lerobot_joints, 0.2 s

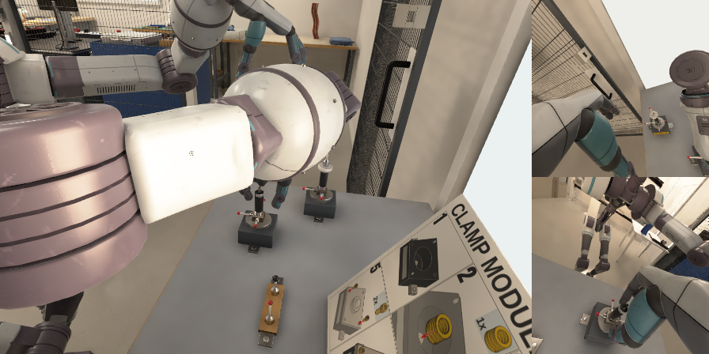R joints -41 141 74 85 137 -90 -100, 719 -158 111, 0 -1 -100, -79 61 0, 28, tips 21 24 153, 22 91 155, 9 55 93. L joints 120 21 -48 100 52 -115 56, 774 14 335, 0 0 -100, -100 0 0, 119, tips 21 14 152, 30 -130 154, 6 -130 154. Torso joints 286. Base. Camera 582 -694 496, 22 83 -52, 97 -24 3
{"right_j1.pos": -40.8, "right_j2.pos": 140.6, "right_j3.pos": 74.4, "right_j4.pos": 85.1, "right_j5.pos": 137.1, "right_j6.pos": -90.5, "right_j7.pos": -100.5, "right_grip.pos": 23, "right_thumb_x.pos": 21.3, "right_thumb_y.pos": 24.5, "right_thumb_z.pos": 153.3, "right_index_x.pos": 22.0, "right_index_y.pos": 90.8, "right_index_z.pos": 154.6, "right_middle_x.pos": 8.5, "right_middle_y.pos": 54.9, "right_middle_z.pos": 93.2, "left_j1.pos": 120.3, "left_j2.pos": 21.0, "left_j3.pos": -48.3, "left_j4.pos": 100.5, "left_j5.pos": 51.5, "left_j6.pos": -114.8, "left_j7.pos": 55.7, "left_grip.pos": 100, "left_thumb_x.pos": 21.4, "left_thumb_y.pos": 13.5, "left_thumb_z.pos": 151.9, "left_index_x.pos": 29.9, "left_index_y.pos": -129.6, "left_index_z.pos": 153.6, "left_middle_x.pos": 5.8, "left_middle_y.pos": -130.1, "left_middle_z.pos": 154.5, "t1.pos": 286.1, "forward.pos": 0.0, "left.pos": 0.0, "turn_left.pos": 0.0}

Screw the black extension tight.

{"right_j1.pos": -40.8, "right_j2.pos": 140.6, "right_j3.pos": 74.4, "right_j4.pos": 85.1, "right_j5.pos": 137.1, "right_j6.pos": -90.5, "right_j7.pos": -100.5, "right_grip.pos": 17, "right_thumb_x.pos": 21.3, "right_thumb_y.pos": 30.5, "right_thumb_z.pos": 153.3, "right_index_x.pos": 22.0, "right_index_y.pos": 85.9, "right_index_z.pos": 154.7, "right_middle_x.pos": 8.5, "right_middle_y.pos": 54.8, "right_middle_z.pos": 93.1, "left_j1.pos": 120.3, "left_j2.pos": 21.0, "left_j3.pos": -48.3, "left_j4.pos": 100.5, "left_j5.pos": 51.5, "left_j6.pos": -114.8, "left_j7.pos": 55.7, "left_grip.pos": 100, "left_thumb_x.pos": 21.4, "left_thumb_y.pos": 13.5, "left_thumb_z.pos": 151.9, "left_index_x.pos": 29.9, "left_index_y.pos": -129.6, "left_index_z.pos": 153.6, "left_middle_x.pos": 5.8, "left_middle_y.pos": -130.1, "left_middle_z.pos": 154.5, "t1.pos": 286.1, "forward.pos": 0.0, "left.pos": 0.0, "turn_left.pos": 0.0}
